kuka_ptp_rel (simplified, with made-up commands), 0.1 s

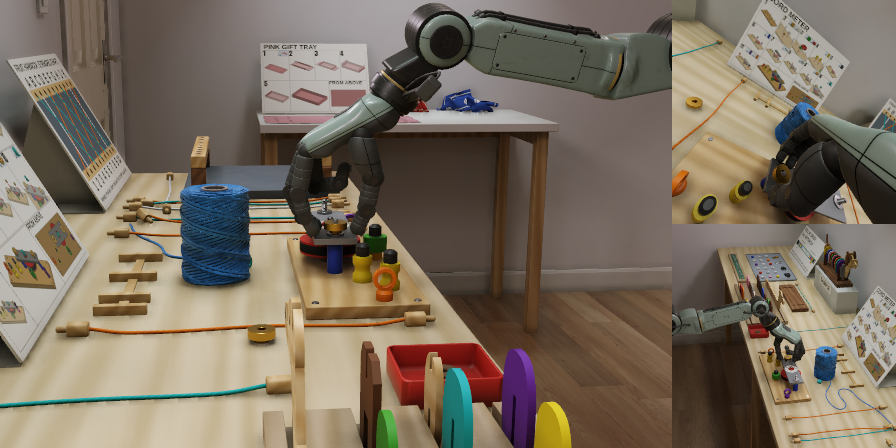R joints -16 4 95 -11 -64 18, 599 129 82, 0 0 -100, 100 -1 0, 37, tips 20 28 148, 30 84 150, 8 83 150, -13 48 79. Torso joints 782. Camera 514 1228 318, 7 -97 -21, -100 -8 1

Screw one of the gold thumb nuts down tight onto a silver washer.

PTP_REL {A1 1.86, A2 0.10, A3 -0.17, A4 5.45, A5 0.46, A6 -8.31}
GRIP(36.9)
